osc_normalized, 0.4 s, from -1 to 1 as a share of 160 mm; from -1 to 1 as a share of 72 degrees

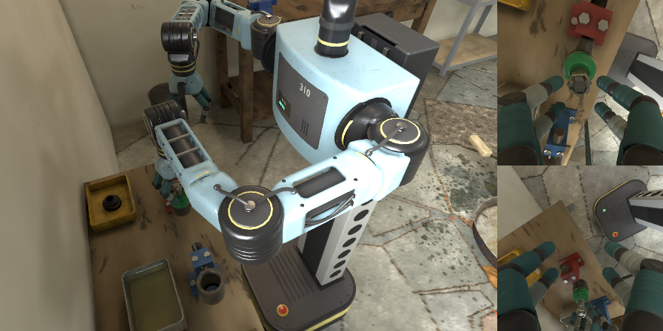R 309 -238 226, 0 1 -100, -87 50 1, 56, tips 19 -36 131, 19 36 131, -19 37 131, -19 -36 131. L 405 -40 156, 0 0 -100, -96 -27 0, 37, tips 19 26 131, 19 -27 131, -19 -26 131, -19 27 131. Base. Camera 457 494 778, -28 -63 -72, -91 41 0

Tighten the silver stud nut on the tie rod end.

[0.000, 0.000, 0.000, 0.000, 0.000, 0.000, 0.00, 0.000, 0.000, 0.000, 0.000, 0.000, 0.000, 0.000, 0.000, 0.000, 0.000, 0.000, 0.000, -0.051, -0.069, 0.002, 0.003, -0.002, 0.600, 0.33, 0.000, 0.000, 0.000, 0.000, 0.000, 0.000, 0.000, 0.000, 0.000, 0.000, 0.000, 0.000, 0.000, 0.000, 0.000]
